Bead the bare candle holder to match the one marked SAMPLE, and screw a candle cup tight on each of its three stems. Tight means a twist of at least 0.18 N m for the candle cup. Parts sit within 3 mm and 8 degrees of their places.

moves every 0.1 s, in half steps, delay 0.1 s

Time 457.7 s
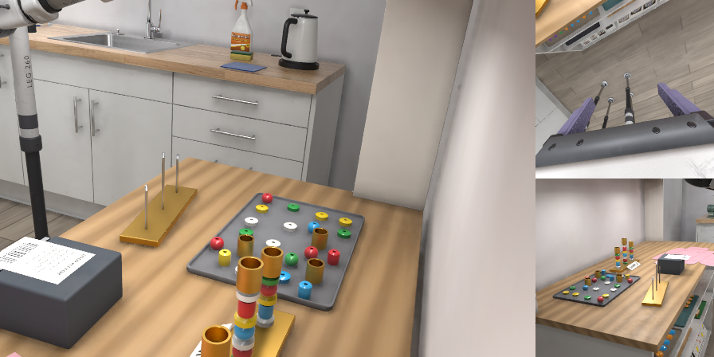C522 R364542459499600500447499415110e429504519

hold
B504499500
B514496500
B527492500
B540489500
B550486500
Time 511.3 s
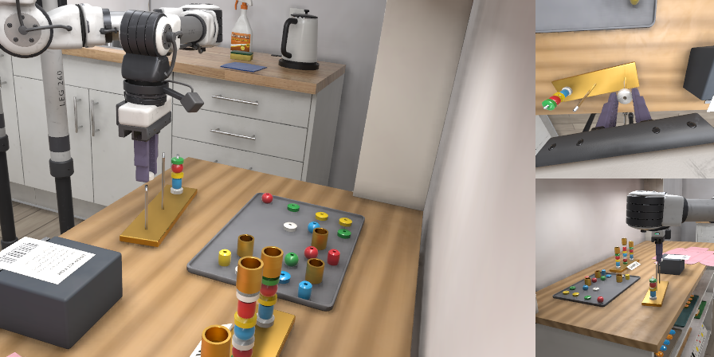C522 R455587439500600500485500401025e465530530

R498530501
R500540500
R500556500
R500566500
R500562500e499538498
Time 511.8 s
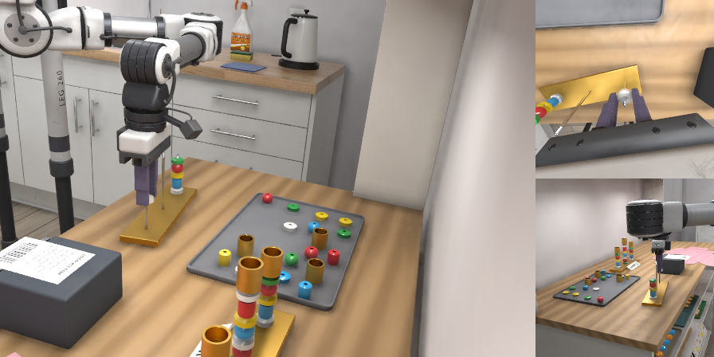C522 R455600439500600500485500401025e465536529

R500552500
R500538500
R500524500
R500512500
hold
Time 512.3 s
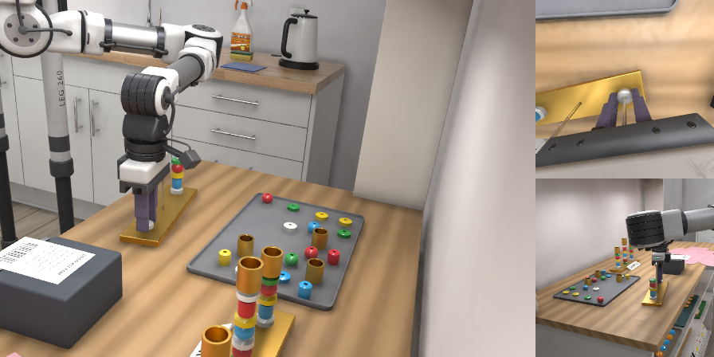C522 R455609439500600500485500401025e465542529

hold
hold
R500500500500500500514
R500500500500500500510
hold
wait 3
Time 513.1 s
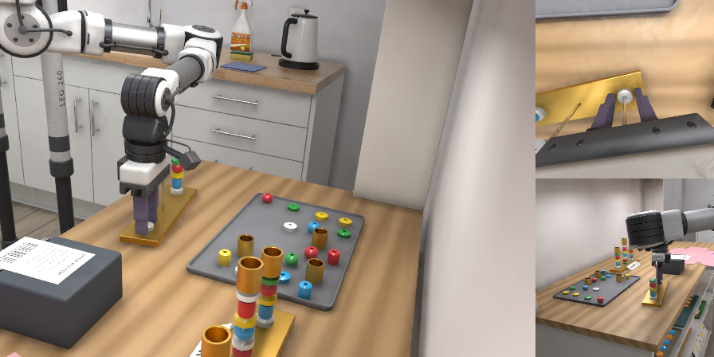C522 R455609439500600500485500401035e465542529

R500490500
R500476500
R500450500
R500422500
R502410499
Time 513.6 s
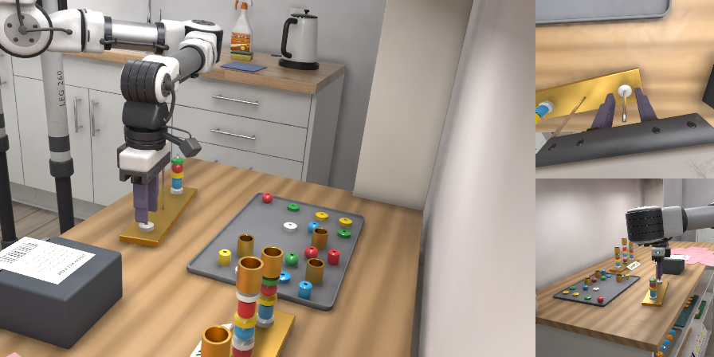C522 R455599439500600500485500401035e465536530

R505414497e501464497
R525434486500500500495
R553464471
R575492458
R588510449
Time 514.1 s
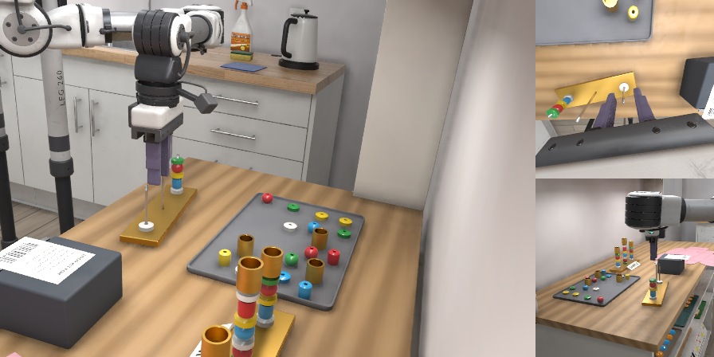C522 R465584434500600500485500401030e467530525

R594520446
R596526447
R596528447
R596528447
R595530448
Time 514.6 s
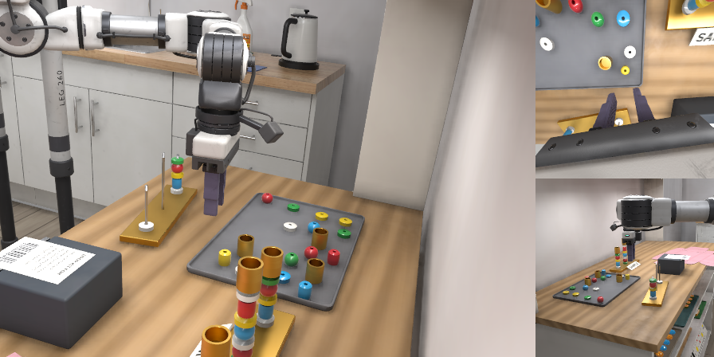C522 R490591419499600500485500401030e472532508

R595530448
R595528448
R595528448501498497500
R585528451
R571524459
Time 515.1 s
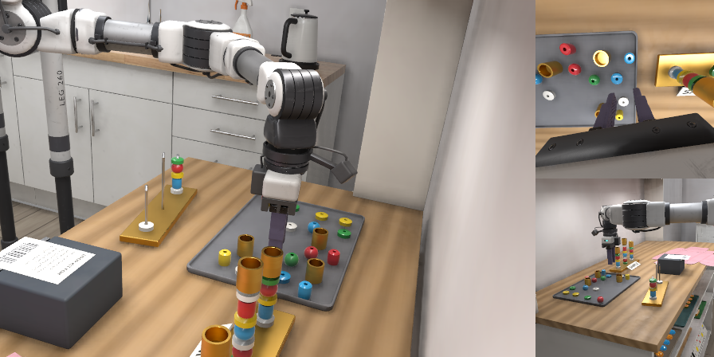C522 R515598406499600501486500401030e473536485

R553520471
R534516483
R518512492
R509508495
hold
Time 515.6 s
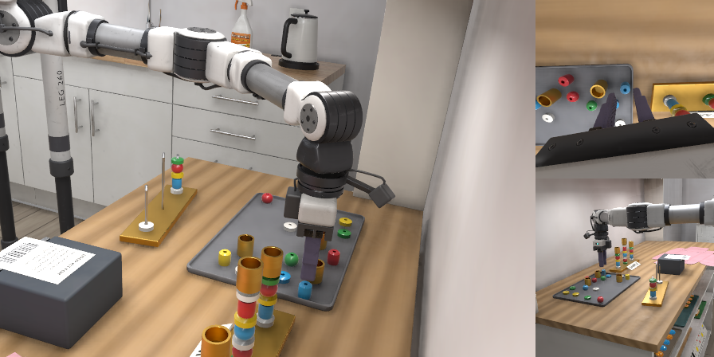C522 R523602401500600501486500401030e471538475

hold
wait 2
R498510501
R496522502
R498532501
R500534500
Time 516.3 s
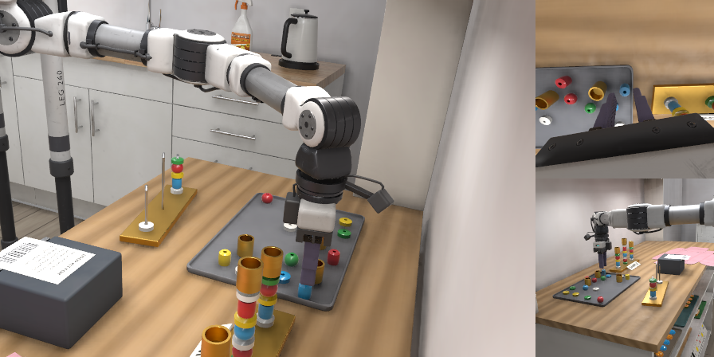C522 R523605401500600500486500401030e471540475

R500526500
R500518500
hold
hold
R500500500498500501486
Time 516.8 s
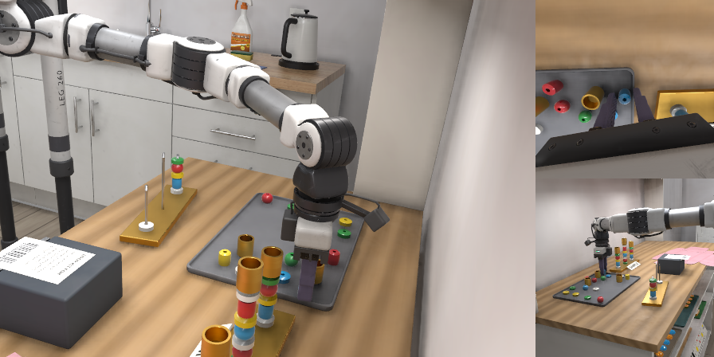C522 R523610401500600500486500401030e471542475

hold
R500500500500500500500
hold
hold
hold
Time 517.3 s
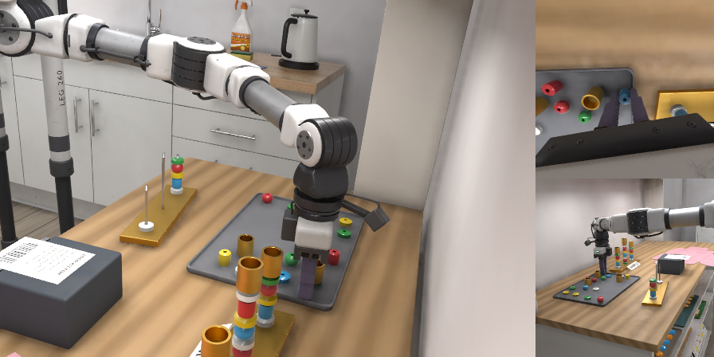C522 R523610401500600500486500401020e471542475

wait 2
R500484500
R498466501
R489446506
R474436515e509472536
R450440530e509474566
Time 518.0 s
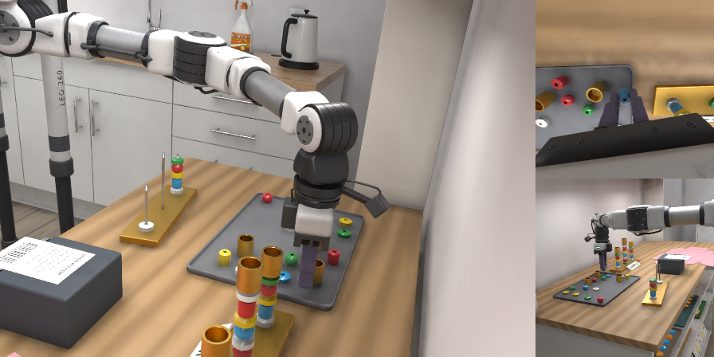C522 R521602402500600500486500401020e472537480

R426454543e508482585
R412462551
R407472551
R407474551
R407474551
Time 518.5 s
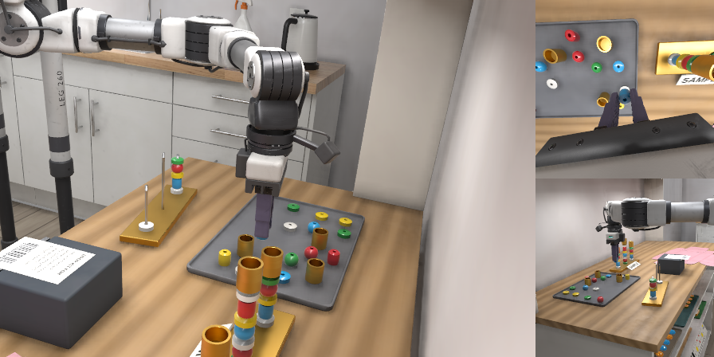C522 R500591414501600500486500401020e473532503

R405472552
R405472552
R407472551
R409474550
R412474548e484494545
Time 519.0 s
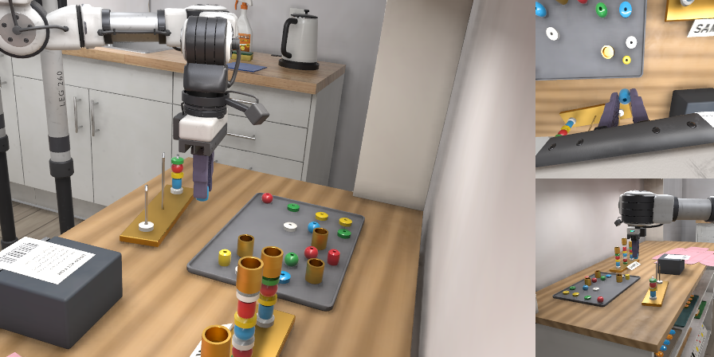C522 R475583428501600500486500401020e469527520

R418476545
R430480539
R444484531
R463488520
R477494513
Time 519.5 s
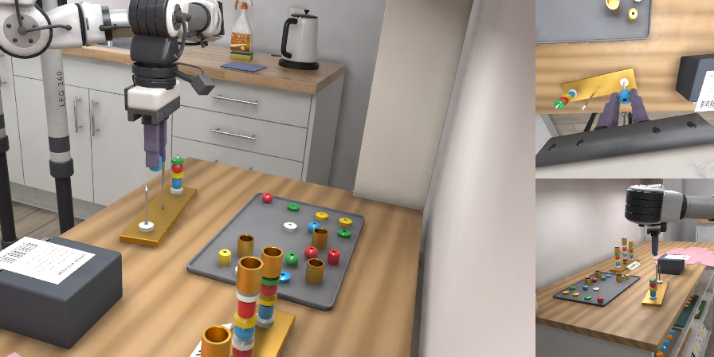C522 R457577438501600500486500401020e465526529

R489498506
R496498500
R497498499
hold
hold
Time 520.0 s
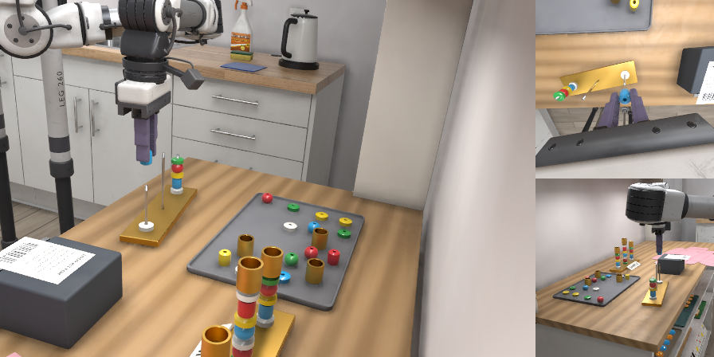C522 R455576439500600500486500401020e465525529

hold
hold
R500518500
R501534502
R501542502
R500540500
